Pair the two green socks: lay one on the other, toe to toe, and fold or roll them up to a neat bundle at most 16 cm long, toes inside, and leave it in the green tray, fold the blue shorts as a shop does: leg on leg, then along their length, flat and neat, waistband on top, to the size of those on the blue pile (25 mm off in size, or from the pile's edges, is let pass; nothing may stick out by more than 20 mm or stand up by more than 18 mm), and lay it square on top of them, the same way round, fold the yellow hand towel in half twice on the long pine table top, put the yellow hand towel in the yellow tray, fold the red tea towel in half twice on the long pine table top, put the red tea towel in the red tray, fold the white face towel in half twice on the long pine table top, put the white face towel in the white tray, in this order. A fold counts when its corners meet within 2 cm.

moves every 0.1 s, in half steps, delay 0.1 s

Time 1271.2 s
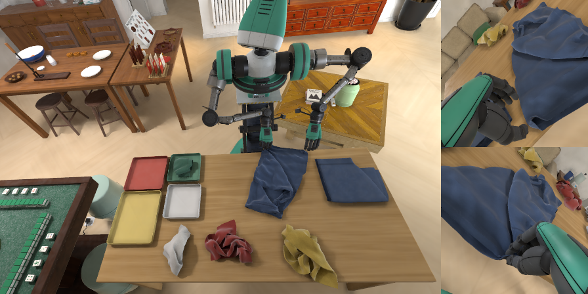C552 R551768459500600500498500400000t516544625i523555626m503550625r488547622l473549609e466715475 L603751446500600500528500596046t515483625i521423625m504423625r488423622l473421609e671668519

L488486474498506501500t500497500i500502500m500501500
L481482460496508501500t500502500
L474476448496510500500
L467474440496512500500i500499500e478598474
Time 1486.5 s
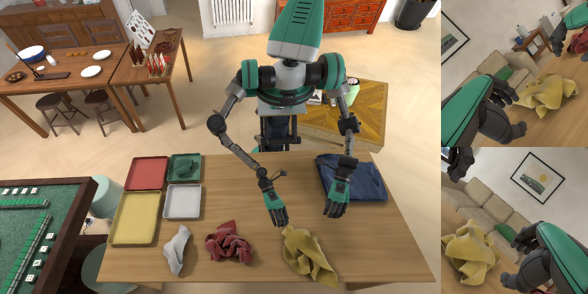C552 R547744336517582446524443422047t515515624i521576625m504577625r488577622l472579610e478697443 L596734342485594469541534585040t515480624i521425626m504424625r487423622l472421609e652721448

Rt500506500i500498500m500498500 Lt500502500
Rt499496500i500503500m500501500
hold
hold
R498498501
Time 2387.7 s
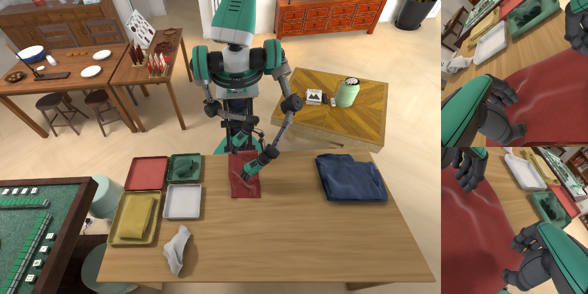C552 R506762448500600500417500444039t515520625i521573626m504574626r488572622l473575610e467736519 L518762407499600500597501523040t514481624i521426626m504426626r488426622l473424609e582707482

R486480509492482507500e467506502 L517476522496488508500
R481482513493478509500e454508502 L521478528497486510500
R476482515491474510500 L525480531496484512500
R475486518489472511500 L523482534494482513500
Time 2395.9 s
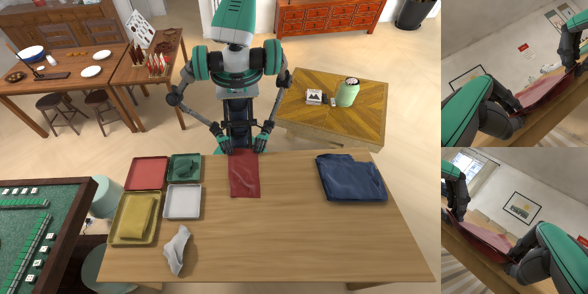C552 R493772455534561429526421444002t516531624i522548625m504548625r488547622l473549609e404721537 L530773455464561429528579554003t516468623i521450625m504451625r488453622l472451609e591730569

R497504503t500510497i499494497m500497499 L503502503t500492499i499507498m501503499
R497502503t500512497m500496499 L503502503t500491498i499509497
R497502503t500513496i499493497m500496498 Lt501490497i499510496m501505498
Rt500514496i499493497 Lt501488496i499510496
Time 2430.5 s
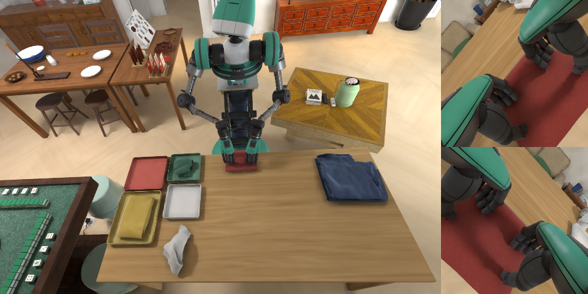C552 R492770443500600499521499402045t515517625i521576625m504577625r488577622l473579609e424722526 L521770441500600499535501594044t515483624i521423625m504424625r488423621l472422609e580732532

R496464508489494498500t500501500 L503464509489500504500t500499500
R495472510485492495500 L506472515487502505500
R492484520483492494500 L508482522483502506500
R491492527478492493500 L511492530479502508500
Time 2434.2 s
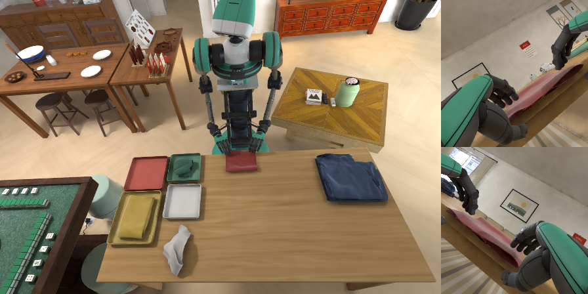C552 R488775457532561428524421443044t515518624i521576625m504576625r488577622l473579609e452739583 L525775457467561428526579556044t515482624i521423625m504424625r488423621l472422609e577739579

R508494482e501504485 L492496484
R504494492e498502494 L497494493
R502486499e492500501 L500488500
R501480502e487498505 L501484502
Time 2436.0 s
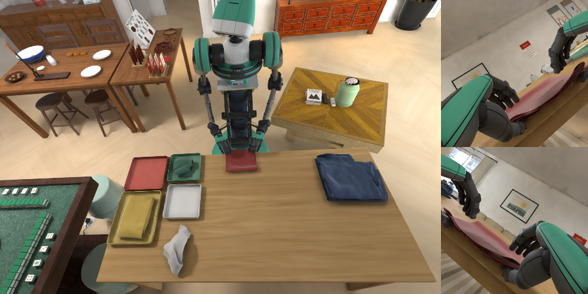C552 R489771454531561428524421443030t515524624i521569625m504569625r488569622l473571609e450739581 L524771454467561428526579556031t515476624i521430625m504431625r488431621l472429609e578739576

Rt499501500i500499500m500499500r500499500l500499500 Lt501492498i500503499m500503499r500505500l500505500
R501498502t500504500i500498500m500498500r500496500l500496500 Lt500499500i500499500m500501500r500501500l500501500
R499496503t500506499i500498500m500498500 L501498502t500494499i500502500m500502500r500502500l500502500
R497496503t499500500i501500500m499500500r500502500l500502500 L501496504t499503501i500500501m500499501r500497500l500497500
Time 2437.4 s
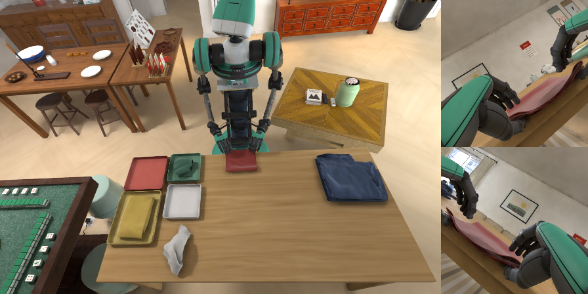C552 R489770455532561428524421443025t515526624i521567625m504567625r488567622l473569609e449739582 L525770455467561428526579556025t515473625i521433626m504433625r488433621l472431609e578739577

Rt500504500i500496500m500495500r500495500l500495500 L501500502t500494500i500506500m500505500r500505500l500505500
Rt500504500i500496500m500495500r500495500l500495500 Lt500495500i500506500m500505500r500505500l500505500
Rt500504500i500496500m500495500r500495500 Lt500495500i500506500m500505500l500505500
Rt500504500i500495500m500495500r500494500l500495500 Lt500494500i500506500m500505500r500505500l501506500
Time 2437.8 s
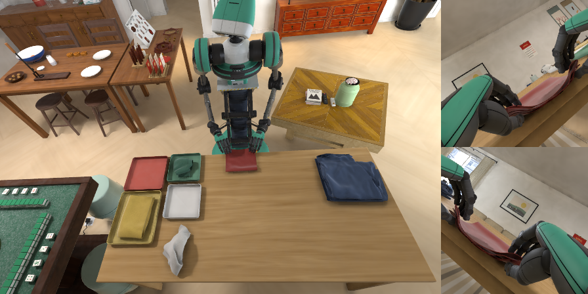C552 R489770456531561428524421443013t515532624i521561625m504560625r488560622l473562609e449739582 L525770455467561428526579556010t515465625i521441626m504440625r488440622l472438609e578739578

Rt500504500i500495500m500495500r500495500l500495500 Lt500494500i500506500m500505500r500505500l501506500
Rt500504500i500495500m500495500r500494500 Lt500494499i500507499m500505500r500505500l500506500
Rt500504500i500495500m500495500r500494500l500495500 Lt500491499i500508498m500506500r500505500l500505500
R498500501t500505500i500495500m500494500r500494500l500495500 Lt500496498m500507499r500505500l500505500
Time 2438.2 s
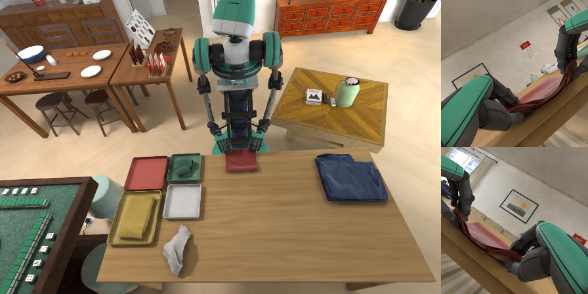C552 R489770456532561428524421443004t515536624i521556626m504554626r488554622l473556609e449739582 L525770455467561428526579556003t515462626i521445627m504445626r488446622l473445609e578739578

R499502503t500506499i500494499m500494499r500495500l500495500 L501502502i500504499m500507499r500505500l500504500
R497504503t500505500i500493499m500494499l500495500 L501502504t500491497i499506498m501504498r500505500
R497504503t500507498i500495498m500496498 L503504503t501481495i499509497m501504497
R497504503t501515495i499492497m501495497 L503504503t502474491i498513495m501505496
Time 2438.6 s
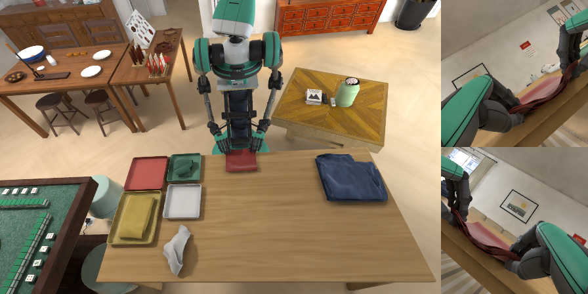C552 R489771456531561428524421443002t515535626i521554626m503551627r488547622l473551609e449739582 L525771456467561428526579556002t515465626i522447626m503448627r487451622l472450609e578739578

Rt502523492i499489496m501493496 Lt502472489i498514494m501507496
Rt502525491i499487495m501491496 L501502502
Ri499486495
R500502500t502525491
hold
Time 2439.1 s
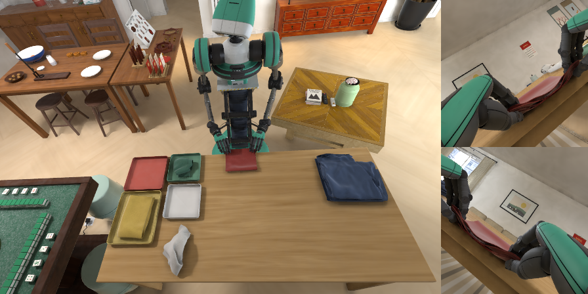C552 R488771456532561428524421444001t515537626i521553626m503551627r488547622l473549609e449739583 L525771456467561428526579555001t515461626i520445627m505446626r487453622l472451609e578739578

Rt502526490
R500500500i499486494
Rt502527490m502490495
hold
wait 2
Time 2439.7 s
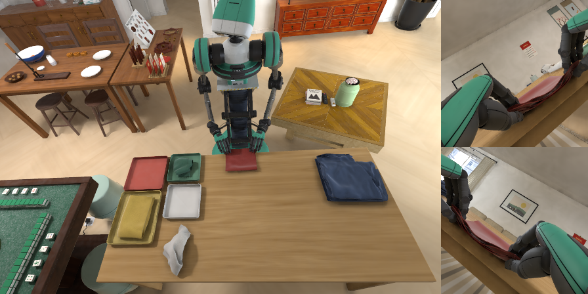C552 R488771456532561428524421444001t516537626i522553626m504552627r488547622l473549609e449739583 L525771456467561428526579556001t515461626i520445627m505446626r487453622l472451609e578739578

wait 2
R501494497501500502500 L501494497
R500486496 L500488496502498499500
R500474489505500502500 L498476490506500498500
R498464484508500504500 L499464485507500497500t503475490
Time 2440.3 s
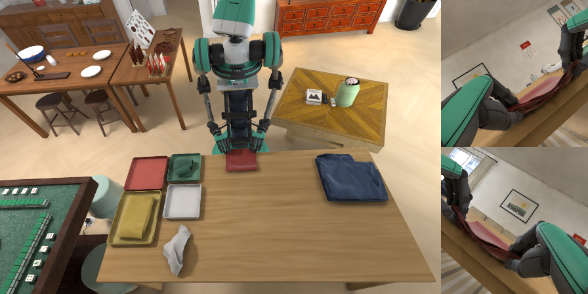C552 R488770456531562428524421443000t516537626i522553626m505552627r488547622l473549609e448739582 L525770456467562429526579556000t515461625i520445627m505446626r487453622l472451609e579739578

R498450477508500504500 L500452478509500497500
R501444474510500505500 L502446476511500494500
R500440472510500505500 L500442472511500494500
R498442473510500505500 L500442470511500496500
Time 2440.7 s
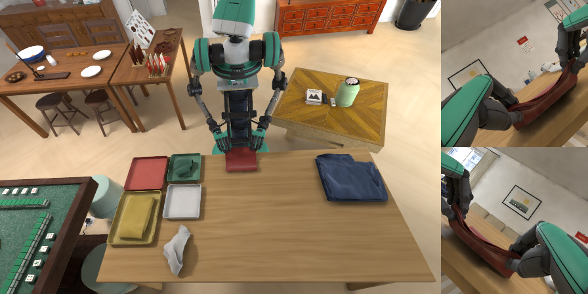C552 R488761452529567432526426438000t516537626i522553626m505552627r488547622l473549609e428736573 L525761452469567433528574561000t515461625i520445627m505446626r487453622l472451609e586738573

R498444471512500504500 L500444470509500497500
R499444468512500504500 L501444468509500497500
R498444467510502505500 L500444466509498495500e532482432
R500444466510502505500 L499444464511496494500e524482431
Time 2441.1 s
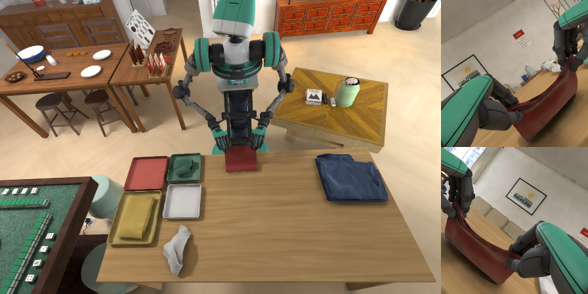C552 R488749445527573437528432432000t516537626i522553626m505552627r488547622l473549609e411726555 L525750445471573438530568566000t515461625i520445627m505446626r487453622l472451609e595735561

R499444464510502505500 L501444463509496497500
R499444464508502505500 L501446463509498497500
R499444464508502505500 L499446464509498497500
R499444464508502504500 L500444466509498495500
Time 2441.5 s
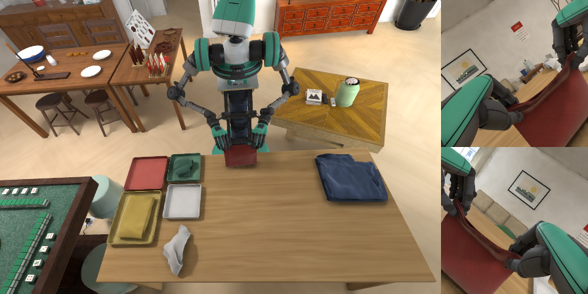C552 R488738438523578442529438427000t516538626i522553626m505552627r488547622l473549609e406717541 L525738438475578443531562572000t515461626i520445627m505446626r487453622l472451609e598731547

R500444466508502504500 L501442468507498495500
R501444468507500502500 L501442468506500498500
R500442470505500502500 L501442470506500498500
R500442470505500502500 L500442472506500498500
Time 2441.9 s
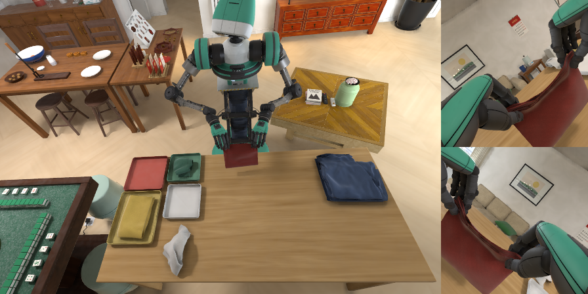C552 R488727431521582447530443423000t516538626i522553626m505552627r488547622l473549609e406711531 L525727431478582447532557576000t515461626i520445627m505446626r487453622l472451609e598727535

R499446475505500502500 L500448477506500498500
R500454478 L501458480
R501468485 L501472487501500497500
R501480491500500500500 L501482491
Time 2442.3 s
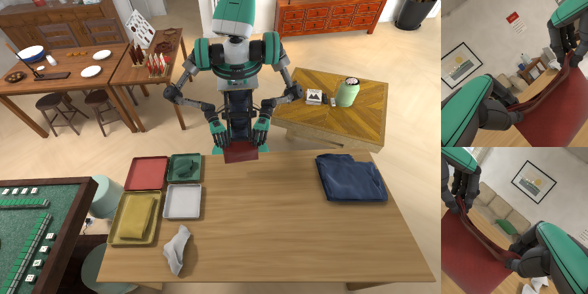C552 R488716426519584450530446421000t516538626i522553626m505552627r488547622l473549609e407705524 L525716426479584451533554578000t515461626i520445627m505446626r487453622l472451609e597722525

R499488496 L500490496
R499494498
hold
hold
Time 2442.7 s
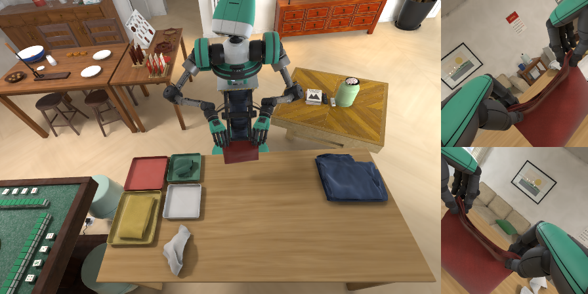C552 R488713425519585450530447421000t516538626i522553626m505552627r488547622l473549609e408704522 L525714425480585451533553578000t515461626i520445627m505446626r487453622l472451609e596721523

hold
hold
hold
hold
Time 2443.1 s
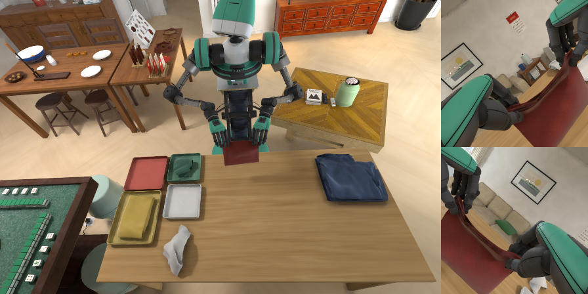C552 R488713425519584450530447421000t516538626i522553626m505552627r488547622l473549609e408704522 L525714425480585451533553578000t515461626i520445626m505446626r487453622l472451609e596721523

B500498500
B501493500
B501486500
B502479500
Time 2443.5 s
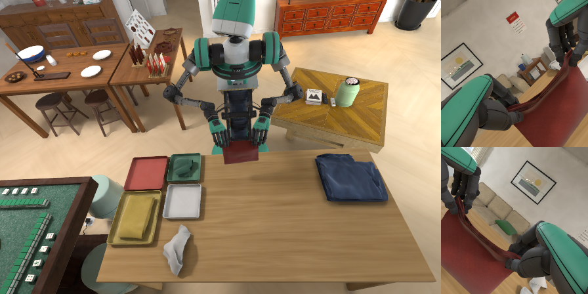C552 R487713425519584450530447421000t516538626i522553626m505552627r488547622l473549609e406704522 L524714425479584451533554578000t515461626i520445626m505446626r487453622l472451609e595721523

B503473500
B504467499
B504461499
B504456500
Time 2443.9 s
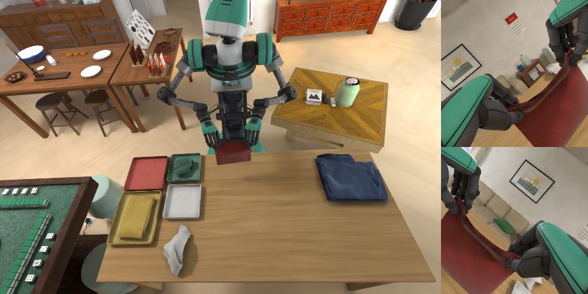C552 R476713424519584450530446421000t516538626i522553626m505552627r488547622l473549609e395704521 L513714424479584451533554578000t515461626i520445627m505446626r487453622l472451609e584721522

B505451500
B505446499
B506442499
B506439500
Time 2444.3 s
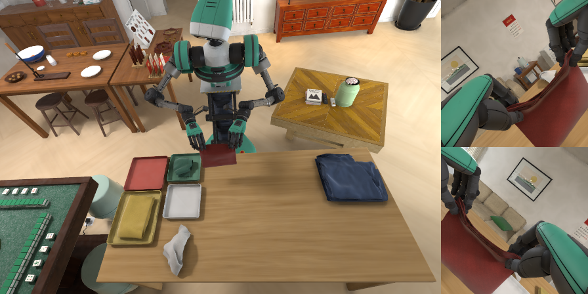C552 R455713422519584450530446421000t516538626i522553626m505552627r488547622l473549609e375704520 L492714422479584451533554578000t515461626i520445627m505446626r487453622l472451609e563721520

B506436500
B506434499
B507433499
B507432499
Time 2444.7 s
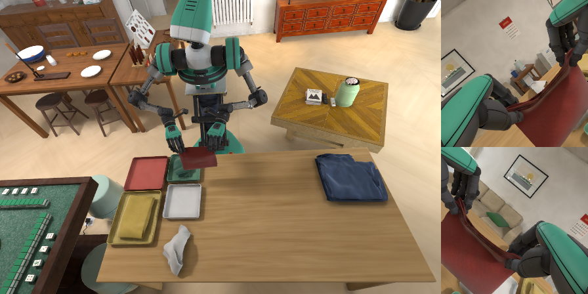C552 R427713420519584450530446421000t516538626i522553626m505552627r488547622l473549609e348704518 L464714419479584451533553578000t515461626i520445627m505446626r487453622l472451609e536721518

B507432499
B507433499
B507434500
B506435500
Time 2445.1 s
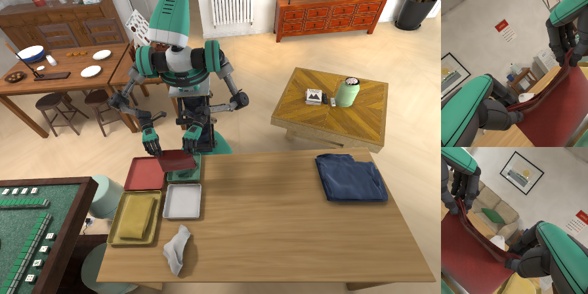C552 R398713417519584450530446421000t516538626i522553626m505552627r488547622l473549609e319704515 L435714417479585451534553578000t515461626i520445627m505446626r487453622l472451609e507721515

B506438499
B506442499
B505446499
R503500501501500502500 B505450500
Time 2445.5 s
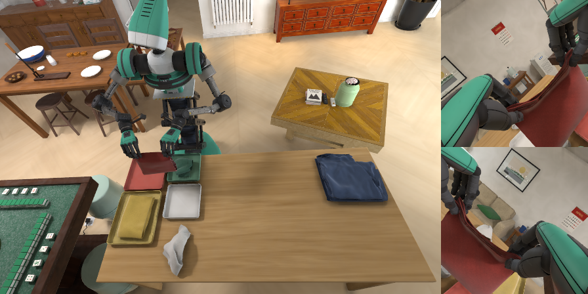C552 R371713415519584450530446421000t516538626i522553626m505552627r488547622l473549609e292704513 L408714415479585451534553577000t515461626i520445627m505446626r487453622l472451609e480721513

R503498501 B505454500
B504460499
B503466499
B503472500
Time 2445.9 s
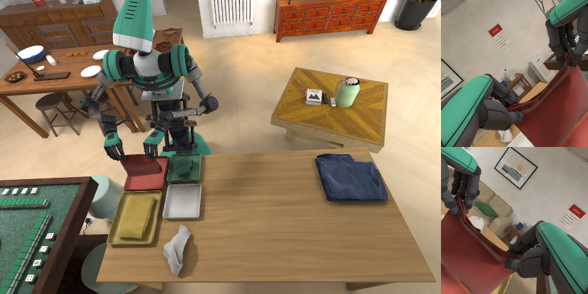C552 R351713413519585450530447421000t516538626i522553626m505552627r488547622l473549609e272704512 L388714413479585451534553577000t515461626i520445627m505446626r487453622l472451609e460721511

B502478500
B501485500
B501491500
hold
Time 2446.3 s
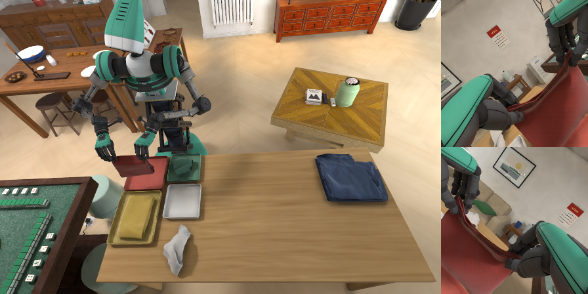C552 R341713413519585450530447421000t516538626i522553626m505552627r488547622l473549609e262704511 L378714412479585451534553577000t515461626i520445627m505446626r487453622l472451609e451721511

hold
hold
hold
hold
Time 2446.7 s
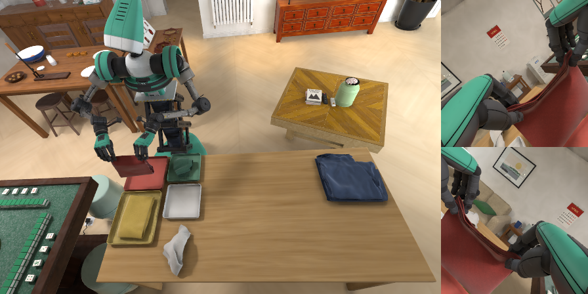C552 R341713413519585450530447421000t516538626i522553626m505552627r488547622l473549609e261704511 L378714412479585451534553577000t515461626i520445627m505446626r487453622l472451609e450721510

hold
hold
R502502499 L502502499
R501508497 L501508497
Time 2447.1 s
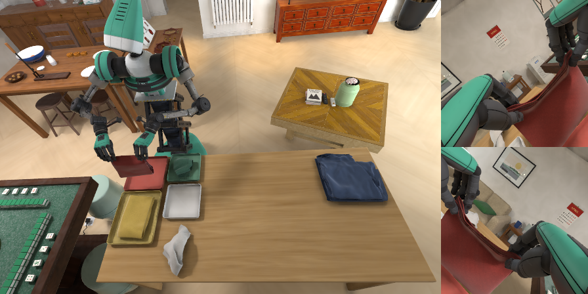C552 R340713413519585450530447421000t516538626i522553626m505552627r488547622l473549609e261704511 L377714412479585451534553577000t515461626i520445627m505446626r487453622l472451609e450721510

R502516495 L503516497
R504522492 L504524494
R505528492500498500500 L508530493
R505534492 L508534493500498500500
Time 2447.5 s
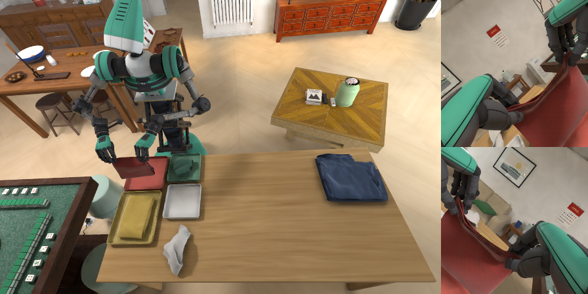C552 R341716412519585450530447421000t516538626i522553626m505552627r488547622l473549609e263706511 L378717411479585451534553577000t515461626i520445626m505446626r487453622l472451609e450722511

R504538494 L506540493
R502540495 L503540497
R501540497 L504538499
R502540499 L504540500
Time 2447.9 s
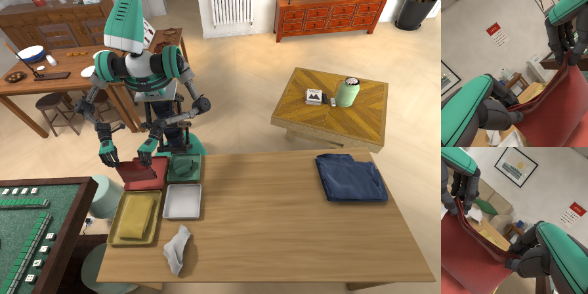C552 R342724410519585450530447421000t516538626i522553626m505552627r488547622l473549609e264709512 L379725410479585451533553578000t515461626i520445626m505446626r487453622l472451609e450724514

R501540502 L503540501
R499542503 L501542504
R498540505 L500538506
R499536509 L499536509
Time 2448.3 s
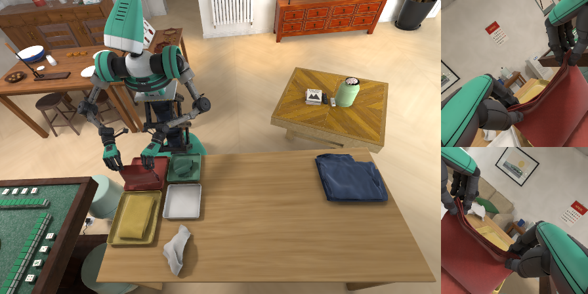C552 R342733410519585450530447421000t516538626i522553626m505552627r488547622l473549609e266712514 L379734410479585451533553578000t515461626i520445627m505446626r487453622l472451609e449726517

R498530518 L500532517
R499528526 L501530525
R499526532 L501526532
R500526534 L502524533
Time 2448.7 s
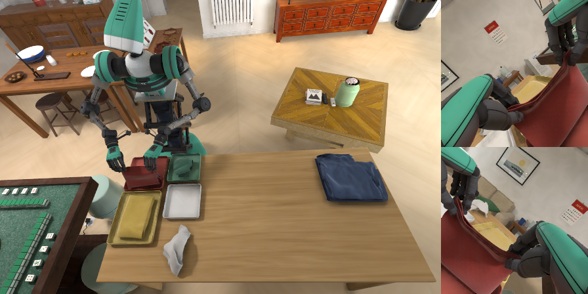C552 R342740413519585450530447421000t516538626i522553626m505552627r488547622l473549609e266716518 L379741413479585451533553578000t515461626i520445627m505446626r487453622l472451609e449728522

R500524534e489506523 L502526533
R499526532e491506522 L501526532
R498528529 L500528530
R500530528 L500528530502500499500
